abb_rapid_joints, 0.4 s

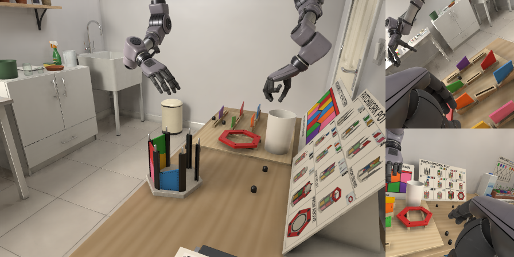R joints -7 -5 76 -124 63 111, 349 12 182, -16 43 -89, 63 73 24, 96, tips 15 -12 123, 26 105 124, 5 106 125, -16 106 122, -40 102 103. L joints -24 44 96 82 -72 -99, 228 406 162, 0 0 -100, 1 100 0, 17, tips 14 -31 124, 22 -63 125, 5 -63 125, -11 -40 66, -27 -38 60. Torso joints 732. Base. Camera 1218 449 426, -86 -33 -39, -37 93 2
T_ROB_R: MoveAbsJ [-6.8,-4.6,76.1,-123.7,63.4,110.8], vmax, fine, tool0;
T_ROB_R: g_MoveTo 96.0;
T_ROB_R: Set_thumb [15.1,-12.0,123.1];
T_ROB_R: Set_index [25.9,105.5,124.4];
T_ROB_R: Set_middle [5.0,106.2,125.3];
T_ROB_R: Set_ring [-16.1,106.2,121.7];
T_ROB_R: Set_little [-39.7,102.0,103.2];
T_ROB_L: MoveAbsJ [-23.8,44.3,96.3,81.7,-72.3,-98.9], vmax, fine, tool0;
T_ROB_L: g_MoveTo 17.5;
T_ROB_L: Set_thumb [14.4,-30.7,124.3];
T_ROB_L: Set_index [21.9,-63.0,125.2];
T_ROB_L: Set_middle [5.0,-63.3,125.2];
T_ROB_L: Set_ring [-11.3,-40.0,65.8];
T_ROB_L: Set_little [-27.1,-37.8,59.7];
Set_torso [732.0];
Set_base [0.0,0.0,0.0];

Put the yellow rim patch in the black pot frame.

T_ROB_R: Set_thumb [15.0,-11.9,123.1];
T_ROB_R: Set_index [25.9,105.4,124.4];
T_ROB_R: Set_ring [-16.1,106.2,121.8];
T_ROB_L: MoveAbsJ [-18.2,37.4,86.9,76.5,-75.5,-105.2], vmax, fine, tool0;
T_ROB_L: g_MoveTo 17.4;
T_ROB_L: Set_thumb [14.5,-30.3,124.2];
T_ROB_L: Set_index [22.3,-62.9,125.2];
T_ROB_L: Set_middle [5.0,-63.4,125.2];
T_ROB_L: Set_ring [-11.5,-40.0,65.9];
T_ROB_L: Set_little [-27.1,-37.8,59.8];
Set_base [0.3,0.0,0.0];
